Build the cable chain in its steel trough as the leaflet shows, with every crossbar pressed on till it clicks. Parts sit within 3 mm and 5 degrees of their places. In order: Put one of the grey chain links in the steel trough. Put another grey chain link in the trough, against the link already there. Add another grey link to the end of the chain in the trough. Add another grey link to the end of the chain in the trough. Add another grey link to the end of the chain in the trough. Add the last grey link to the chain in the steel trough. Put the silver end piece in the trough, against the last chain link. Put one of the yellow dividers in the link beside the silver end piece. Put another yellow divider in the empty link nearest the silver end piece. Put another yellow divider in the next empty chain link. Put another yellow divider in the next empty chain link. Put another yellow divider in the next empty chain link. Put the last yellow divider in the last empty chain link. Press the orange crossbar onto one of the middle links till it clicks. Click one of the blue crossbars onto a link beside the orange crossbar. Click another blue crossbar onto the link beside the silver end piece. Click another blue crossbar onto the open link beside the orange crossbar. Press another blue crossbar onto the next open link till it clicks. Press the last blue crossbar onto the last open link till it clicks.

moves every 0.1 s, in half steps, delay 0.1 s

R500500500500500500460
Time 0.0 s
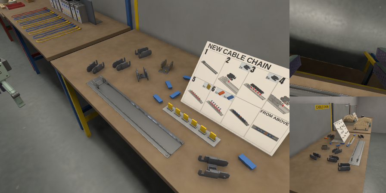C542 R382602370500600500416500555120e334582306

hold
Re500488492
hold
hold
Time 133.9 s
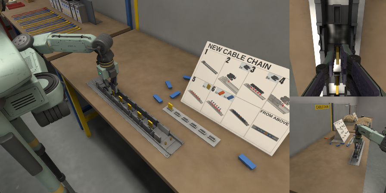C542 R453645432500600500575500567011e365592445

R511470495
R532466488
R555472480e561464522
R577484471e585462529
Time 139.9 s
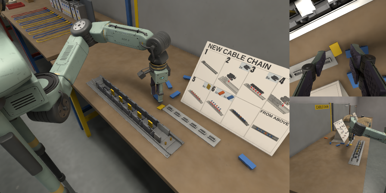C542 R510636408500600500458500591044e432581452

R509528494498456500500
R503528497500478500500
R500518498
R500506500500498498500
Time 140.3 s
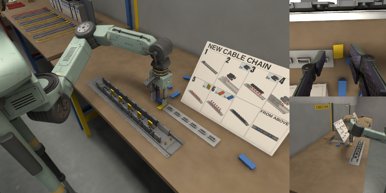C542 R512642407499600500435500576044e434584453

hold
hold
R498508499497500497500
R494518499492498492489
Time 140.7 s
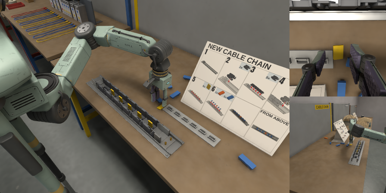C542 R512642407500600499434501575044e433585453

R492528500489498490500
R494530499490500492500
R496528499
R500524498
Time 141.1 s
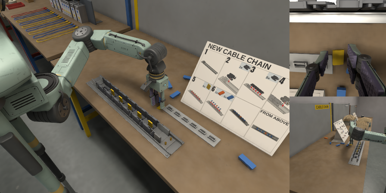C542 R510648407506600492434510574033e428592456

R500520498
R502514500
hold
R500502500
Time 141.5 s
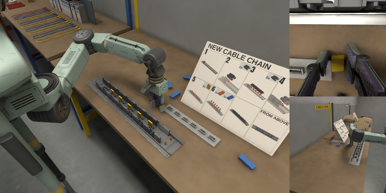C542 R510652407506600492434510574033e428593457

R500500500500500498467
hold
hold
hold
